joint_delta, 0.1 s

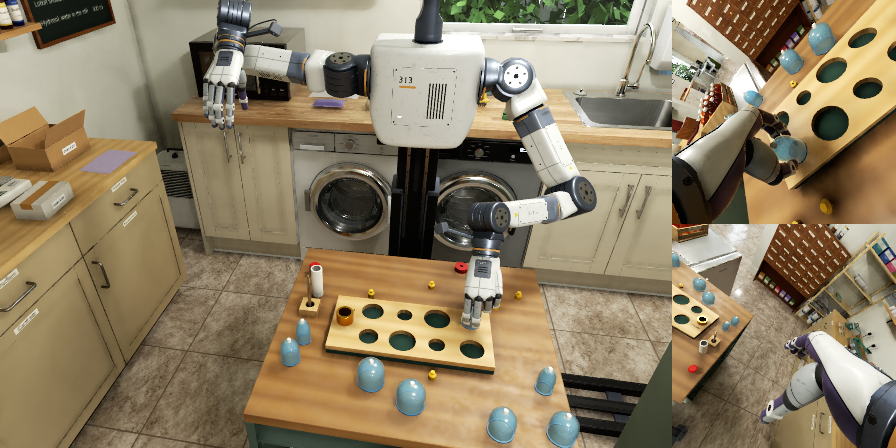R joints 73 101 -37 124 -83 85 -153, 379 -419 433, 0 0 -100, 100 0 0, 96, tips 15 -12 123, 21 106 124, 4 106 125, -13 107 122, -28 104 102. L joints 29 32 -46 108 16 -77 39, 546 155 51, 2 9 -100, -99 14 -1, 33, tips 16 -23 124, 24 -72 125, 6 -70 125, -10 -43 55, -22 -42 51. Torso joints 840. Base. Camera 1361 3 818, -82 -16 -55, -18 98 -2

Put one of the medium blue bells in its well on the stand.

Rt500500500 L496499498494495509501485t503472491i498516496m500511496r500500500l500500500
